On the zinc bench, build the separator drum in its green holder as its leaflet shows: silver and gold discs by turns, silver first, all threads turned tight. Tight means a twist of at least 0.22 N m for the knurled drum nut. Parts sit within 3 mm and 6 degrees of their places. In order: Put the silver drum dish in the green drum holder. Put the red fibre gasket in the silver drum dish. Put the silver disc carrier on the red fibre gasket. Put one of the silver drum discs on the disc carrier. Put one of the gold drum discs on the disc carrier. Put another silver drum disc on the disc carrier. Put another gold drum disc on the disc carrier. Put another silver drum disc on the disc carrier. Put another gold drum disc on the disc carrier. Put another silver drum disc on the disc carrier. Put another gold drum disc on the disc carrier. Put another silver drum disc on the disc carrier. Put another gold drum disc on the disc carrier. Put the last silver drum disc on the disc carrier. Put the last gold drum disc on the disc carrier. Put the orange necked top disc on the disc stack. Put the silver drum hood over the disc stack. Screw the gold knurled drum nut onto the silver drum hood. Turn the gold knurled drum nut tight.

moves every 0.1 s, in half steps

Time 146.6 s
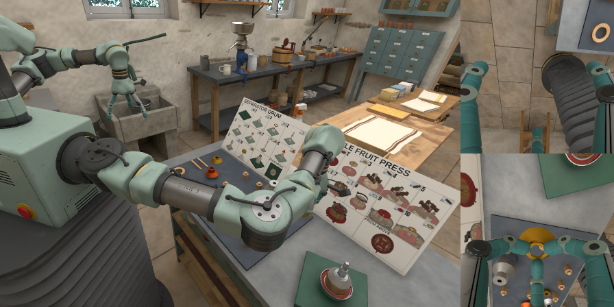C534 R560632372500600501406500467022t500481633i516509633m483510633e514586319 L390607487500600500596500471142t500582647i571459647m429459647e321556475

R554492351
R554490351
R552490352e482478463
R550490358e488470472
R543490379e493474486
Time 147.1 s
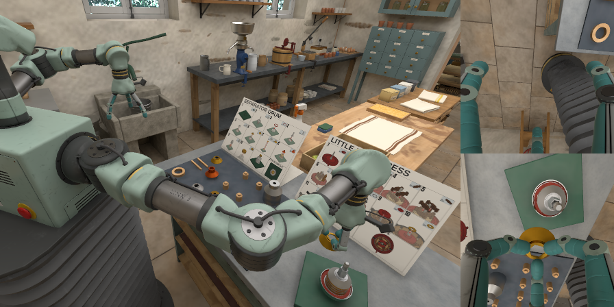C534 R571631343499600500406499467022t500481633i516509633m483510633e509584310 L390607487500600500596500471142t500582647i571459647m429459647e321557475

R533490405
R518492441
R507494469
hold
R499496496
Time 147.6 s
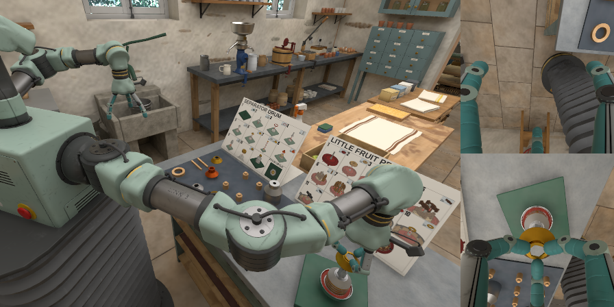C534 R575630331500600500406500467022t500481633i516509633m483510633e509581309 L390607487500600500596500471142t500582647i571459647m429459647e321557475

hold
hold
R498514500500498500500
R498532500
R498554500
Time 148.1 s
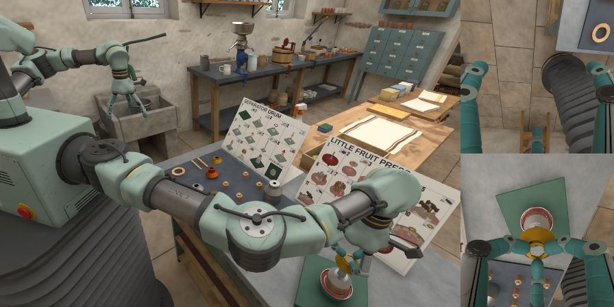C534 R576633331500600500406500466022t500481633i516509633m483510633e509582309 L390607487500600500596500471142t500582647i571459647m429459647e321557475

R499568498
R498570500
R498564500
R498552500e501530506
R496538499e499524504
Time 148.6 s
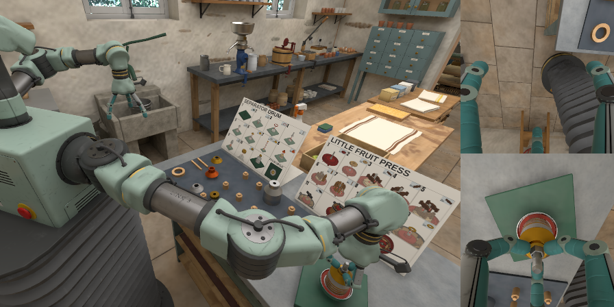C534 R576646331499600500406499466022t500481633i516509633m483510633e508587309 L390607487500600500596500471142t500582647i571459647m429459647e321557475

R496524499
hold
hold
hold
hold
R499494498t500507495i491495494m509496494
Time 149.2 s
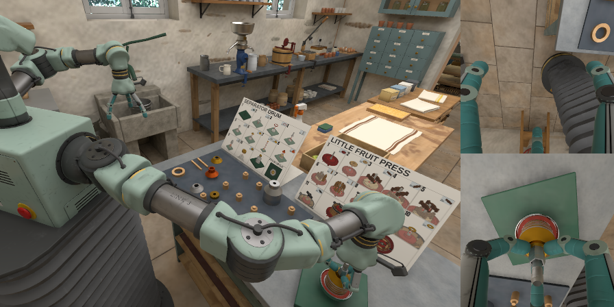C534 R576649331500600500406500466022t500481633i516509633m483510633e508589309 L390607487500600500596500471142t500582647i571459647m429459647e321557475

Rt500502498i497498498m503498498
R499492498t500499500i501500500m499500500
R496488499t500497500i502501500m498501500
R496470499t500496500i503502500m497502500
R496446501500498498500t500494500i506503500m495503500
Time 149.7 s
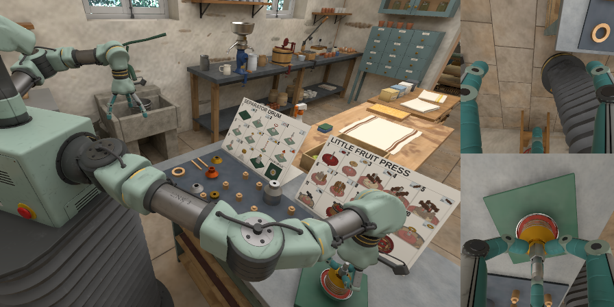C534 R576647331500600500406500466025t500479633i517510633m482511633e508588309 L390607487500600500596500471142t500582647i571459647m429459647e321557475

R488418507t500496500
R475402521502496500500i503502500m498501500
R446420545500496500500i501501500e488480481
R417454571500496500500e484502473
R398488591500496500500e482522473
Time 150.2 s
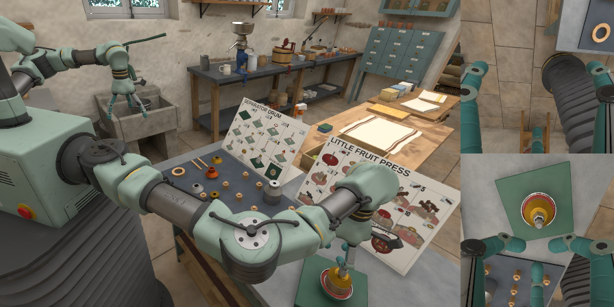C534 R568633338501600500407501464034t500475633i521513633m478513633e506584306 L390607487500600500596500471142t500582647i571459647m429459647e321557475

R389510601500496500500
R385520602501494502500
R385526602
R385528602501494502500e504526509
R385528604502494500500e511528521
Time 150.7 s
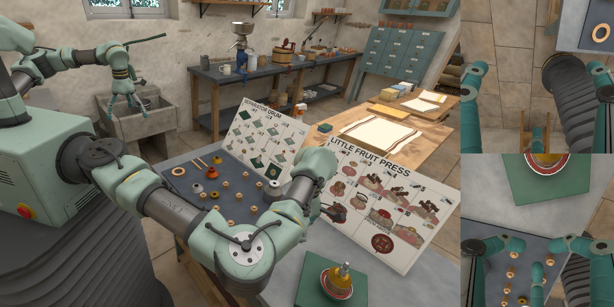C534 R549637357501600500408500461034t500475633i521513633m479513633e504589303 L390607487500600500596500471142t500582647i571459647m429459647e321556475

R385528604502494500500e517526531
R385528604502494500500e523518541
R385528602501494502500e529516552
R385528602501494502500
R385528602502494500500
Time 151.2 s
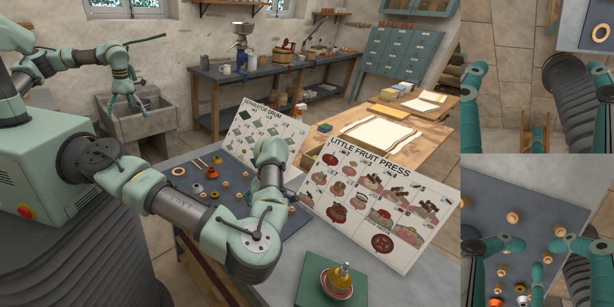C534 R525644379500600500410500457034t500475633i521513633m479513633e508593310 L390607487500600500596500471142t500582647i571459647m429459647e321556475

R385528602502494500500
R385526602502494500500
R388526601502494500500
R386526600502494500500
R386528600501494502500
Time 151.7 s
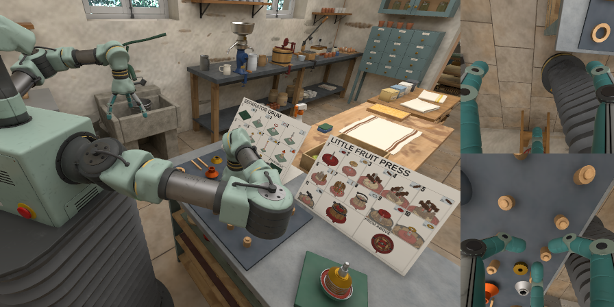C534 R504649400501600500412501453034t500475633i522513633m479512633e517586328 L390607487500600500596500471142t500582647i571459647m429459647e321556475

R385528602501494502500
R385528602501494502500
R385530602
R385530602501496502500
R385530602501496502500
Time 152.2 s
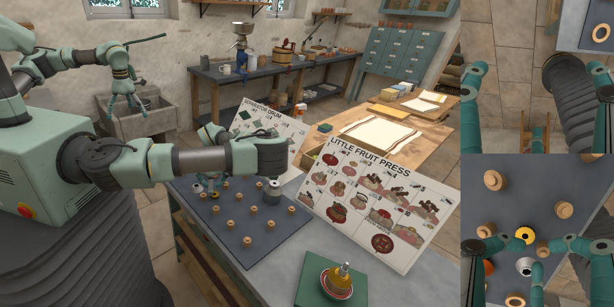C534 R483655420501600500413501450034t500475633i522513633m479513633e521576361 L390607487500600500596500471142t500582647i571459647m429459647e321556475

R390528599501496502500
R404524582
R425518562
R452508538502498500500
R475502519
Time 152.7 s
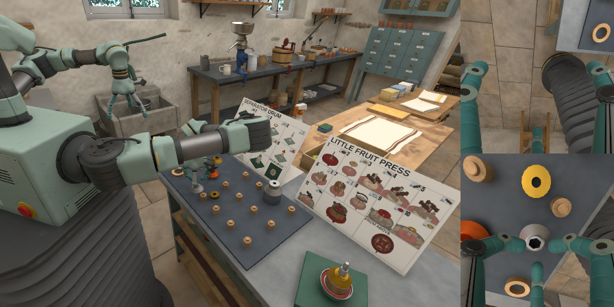C534 R468660434500600500414501449034t500475633i522513633m479513633e515576387 L390607487500600500596500471142t500582647i571459647m429459647e321556475

hold
hold
hold
hold
R498516501e495502513
R497534503498502500500e493514519
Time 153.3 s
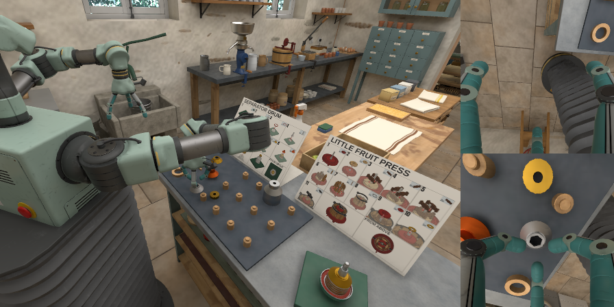C534 R467660435500600501414501448034t500475633i521513633m479513633e515576389 L390607487500600500596500471142t500582647i571459647m429459647e321556475

R497546503
R498542501
R498528500
hold
R499504498
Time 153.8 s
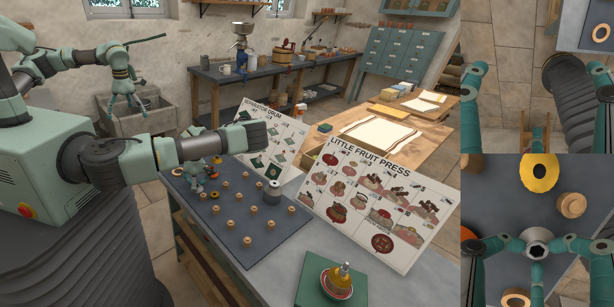C534 R467668435500600500414500449034t500475633i522513633m479513633e514580391 L390607487500600500596500471142t500582647i571459647m429459647e321556475

hold
hold
hold
Rt500509500i493495500m507496500
R498496500t500502499i498499499m502499499
R498494500t500504498i495497497m505497497
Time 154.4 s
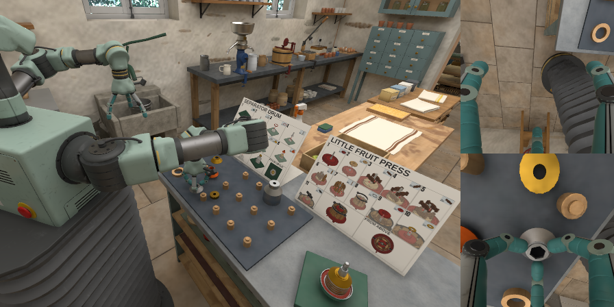C534 R467668436500600500414500449030t500477634i520512634m480512634e514580391 L390607487500600500596500471142t500582647i571459647m429459647e321556475

hold
R498494500t500503499i495497498m504497498
Rt500503499i497498499m503498499
R499494498i498498499
R497494497t500503499i497498499m504498499
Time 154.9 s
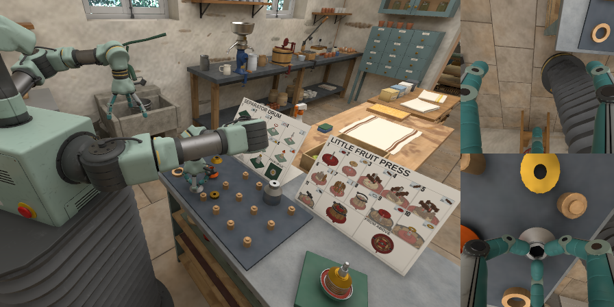C534 R467667436500600500414500449022t500480632i516510631m483510631e514580391 L390607487500600500596500471142t500582647i571459647m429459647e321556475

R497492497t500504499i495497498m505497498
R499488498t500504498i494497497m506497497
R501472494500498500500t500505497i493496496m507496496
R510454486t500506497
R531436466500496500500i492495495m508495495
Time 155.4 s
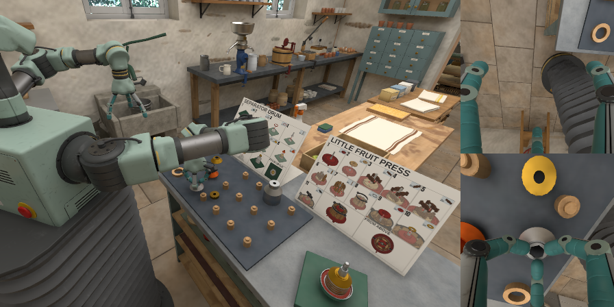C534 R468663435500600500414500448022t500480632i516510632m484509632e514578390 L390607487500600500596500471142t500582647i571459647m429459647e321556475

R554426445500496500500t500507497i491495495m509495495
R576430424500494500500
R589440410500492500500
R597452402500492500500t500507495i490494493m510494493
R600460400500490500500
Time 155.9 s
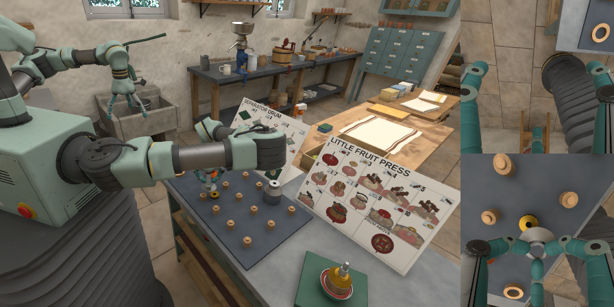C534 R484651420500600501417500445022t500481633i516510632m484510632e520574365 L390607487500600500596500471142t500582647i571459647m429459647e321556475

R600464399498490500500
R600466399498490500500
R602466399498490500500
R602468399500490498500
R603468397500490498500
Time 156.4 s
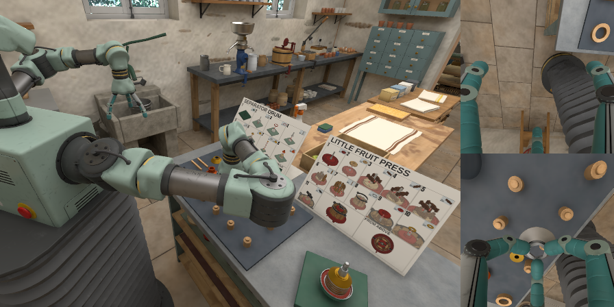C534 R504645400500600501421500439022t500481632i516510632m484509632e518583333 L390607487500600500596500471142t500582647i571459647m429459647e321556475

R603468395499490498500
R605468396498490500500
R605466396498490500500
R605466398498490500500e465510430
R605464398499488498500e469502441
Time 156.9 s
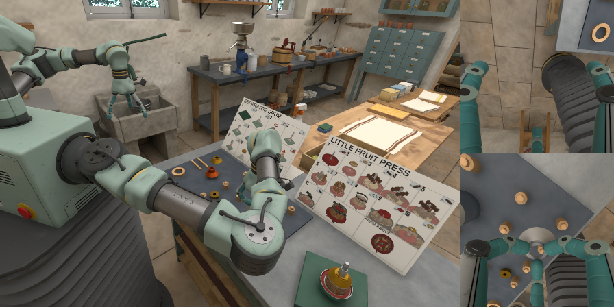C534 R524639380499600501425500434022t500481632i516510632m484509632e510591313 L390607487500600500596500471142t500582647i571459647m429459647e321556475

R605466398499488498500e473492450
R605466398499488498500e478486462
R607466396499490498500e481478467
R605466396499490498500e489476479
R605466398499490498500
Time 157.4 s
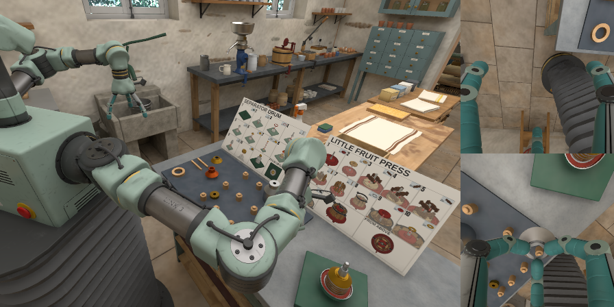C534 R545633360500600501430500429022t500481632i516510632m484509632e505589304 L390607487500600500596500471142t500582647i571459647m429459647e321556475

R603466397499490498500
R603466397498492500500
R603470397498492500500e512470517
R602476399500492498500
R597484404500492498500
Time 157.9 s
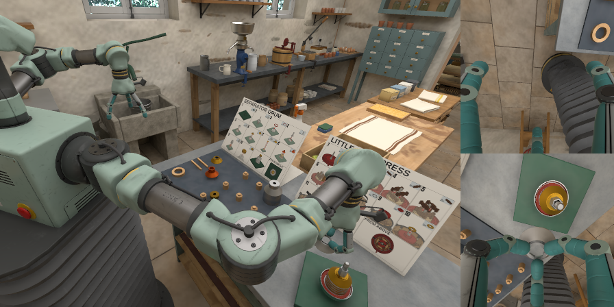C534 R566628340499600501434500425022t500481632i516510632m484509632e506582304 L390607487500600500596500471142t500582647i571459647m429459647e321557475

R578498422
R557512442
R533514467499498498500
hold
Rt500507496i489495493m511495492
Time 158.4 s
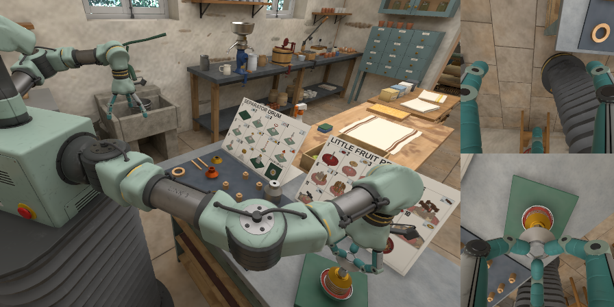C534 R575630331500600501436500423022t500481632i516510632m484509632e509580309 L390607487500600500596500471142t500582647i571459647m429459647e321557475

hold
hold
R499512498
R499530498500498500500
R499552498
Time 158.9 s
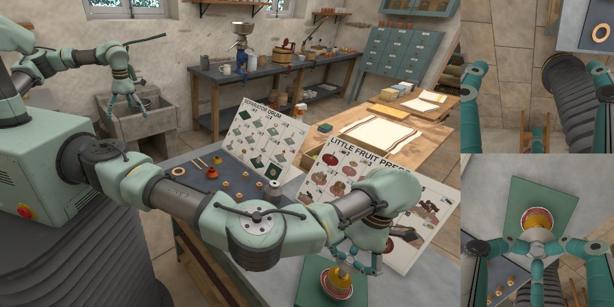C534 R576633331500600500436500423022t500481632i516510632m484510632e509581309 L390607487500600500596500471142t500582647i571459647m429459647e321556475

R499566498
R496568499e500532502
R496562499e503532505
R496548499
R496536499
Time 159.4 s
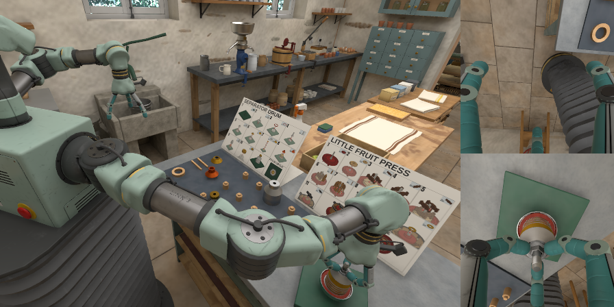C534 R576645331500600500436500423022t500481632i516510632m484510632e508586309 L390607487500600500596500471142t500582647i571459647m429459647e321556475

hold
hold
hold
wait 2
Rt500504498i494497497m506497497
Rt500501500i499500500m501500500
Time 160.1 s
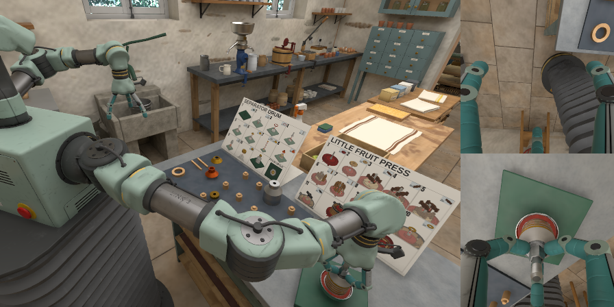C534 R576647331500600500436500423022t500481633i516510632m484510632e508588309 L390607487500600500596500471142t500582647i571459647m429459647e321556475

R498494500t500498500i501501500m499501500
R498488500t500497500i503502500m497502500
R498470500t500495500i504502500m496502500
R496448501t500496500i504502500m496502500
R489422510t500497500
